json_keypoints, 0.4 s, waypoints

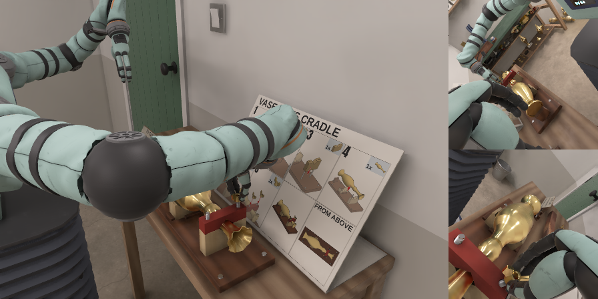R 470 -348 133, 0 0 -100, 1 100 0, 10, tips 12 27 104, 18 50 105, 3 50 105. L 399 128 302, 0 0 -100, 13 99 0, 55, tips 13 -5 105, 18 -72 105, 3 -73 105. Base. Camera 124 -822 522, 49 75 -44, 84 -55 0
{"right": {"points": [470.3, -348.1, 253.3, 469.8, -362.6, 133.3, 470.2, -332.7, 133.4], "thumb": [12.3, 27.3, 103.9], "index": [18.2, 50.0, 105.0], "middle": [3.3, 49.8, 105.0]}, "left": {"points": [399.1, 127.9, 422.1, 403.8, 165.0, 302.1, 394.4, 91.0, 302.1], "thumb": [13.1, -5.4, 104.7], "index": [17.9, -72.3, 105.4], "middle": [3.4, -72.7, 105.1]}, "base": [0.0, 0.0, 0.000]}

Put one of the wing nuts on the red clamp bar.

{"right": {"points": [471.1, -348.8, 245.0, 470.6, -358.3, 125.0, 470.9, -338.3, 125.0], "thumb": [13.5, 37.0, 101.0], "index": [17.3, 42.2, 102.1], "middle": [3.6, 46.3, 104.2]}, "left": {"points": [399.4, 127.8, 422.1, 404.1, 164.7, 302.0, 394.7, 90.7, 302.1], "thumb": [13.2, -5.1, 104.2], "index": [18.0, -72.4, 105.4], "middle": [3.4, -72.3, 105.1]}, "base": [0.0, -0.2, 0.000]}
